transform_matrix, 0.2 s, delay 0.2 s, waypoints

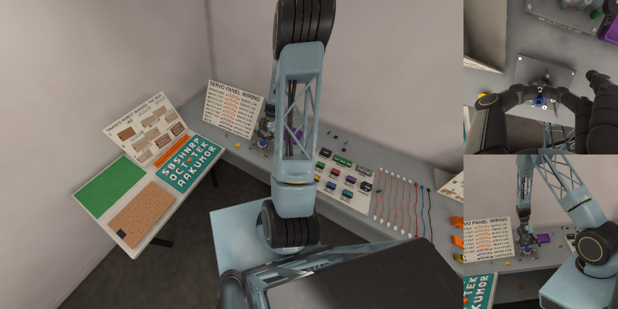R 614 -192 71, 1 0 -100, -56 -83 -1, 4, tips 0 -16 158, 30 94 176, 0 11 160, -30 95 176. Base. Camera 9 186 872, 54 -13 -83, -24 -97 0
matrix: 0.831 -0.556 0.010 0.614 -0.556 -0.831 0.000 -0.192 0.008 -0.006 -1.000 0.071; gripper: 0.004; thumb: 0.000 -0.016 0.158; index: 0.030 0.094 0.176; middle: 0.000 0.011 0.160; ring: -0.030 0.095 0.176
base: 0.000 0.000 0.000

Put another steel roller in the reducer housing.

matrix: 0.831 -0.557 0.010 0.614 -0.557 -0.831 0.000 -0.192 0.008 -0.006 -1.000 0.053; gripper: 0.000; thumb: 0.000 -0.009 0.155; middle: 0.000 0.002 0.155
base: 0.000 0.000 0.001
